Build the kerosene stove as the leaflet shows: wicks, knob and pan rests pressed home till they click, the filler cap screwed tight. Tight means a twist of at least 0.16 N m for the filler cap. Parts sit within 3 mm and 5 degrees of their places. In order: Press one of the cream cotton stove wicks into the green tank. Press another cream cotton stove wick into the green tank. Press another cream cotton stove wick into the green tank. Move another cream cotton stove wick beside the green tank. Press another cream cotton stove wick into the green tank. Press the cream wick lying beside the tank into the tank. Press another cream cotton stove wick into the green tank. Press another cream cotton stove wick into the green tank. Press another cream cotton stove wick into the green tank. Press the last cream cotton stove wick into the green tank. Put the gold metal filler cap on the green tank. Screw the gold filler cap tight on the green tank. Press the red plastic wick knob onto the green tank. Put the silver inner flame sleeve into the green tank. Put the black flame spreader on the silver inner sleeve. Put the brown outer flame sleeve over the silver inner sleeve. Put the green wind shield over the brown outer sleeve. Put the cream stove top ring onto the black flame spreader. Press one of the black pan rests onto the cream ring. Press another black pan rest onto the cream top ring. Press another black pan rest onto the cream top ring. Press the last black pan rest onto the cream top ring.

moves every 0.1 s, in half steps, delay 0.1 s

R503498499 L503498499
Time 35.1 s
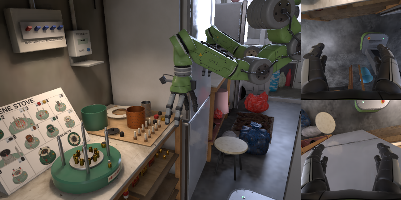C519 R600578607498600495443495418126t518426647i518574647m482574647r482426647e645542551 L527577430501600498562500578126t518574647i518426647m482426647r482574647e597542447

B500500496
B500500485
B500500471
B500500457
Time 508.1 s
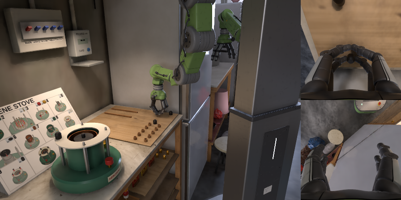C519 R620555608496600497409495458126t518426647i518574647m482574647r482426647e631518537 L508625554501600501412500548000t519507643i518495642m482485646r482516646e540551485

L482442476
L469438454i500503498m500515494r500485494
L454448435t500498499i500503499
L445458423
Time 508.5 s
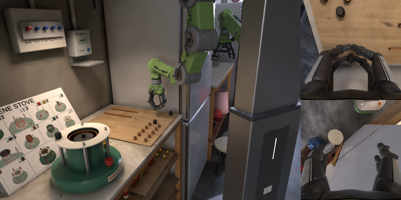C519 R620555608496600497409495458126t518426647i518574647m482574647r482426647e631518537 L505614549501600502412500548000t519507643i518494642m482484646r482516646e540550481

L442464416
L442468416
L441470418
L439468417
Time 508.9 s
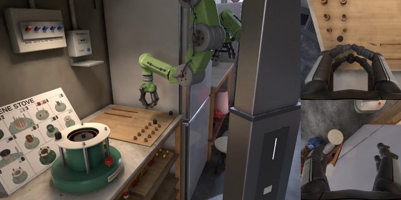C519 R620555608496600497409495458126t518426647i518574647m482574647r482426647e631518537 L491606531501600502412500548000t519507643i518494643m482484646r482516646e543549473

L441468418i500503498
L442466416
L442466416m500514494
L442466416m500515494
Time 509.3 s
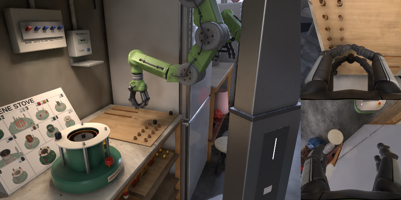C519 R620555608496600497409495458126t518426647i518574647m482574647r482426647e631518537 L478598513501600502412500548000t519507643i518494642m482484646r482516646e542547471

L442468416
L440468415
L440468415
L444468413
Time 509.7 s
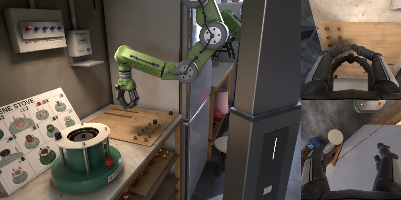C519 R620555608496600497409495458126t518426647i518574647m482574647r482426647e631518537 L468592498501600502412500548000t519507643i518494642m482484646r482516646e539544472

L450472409
L457474406
L462472402
L465474400
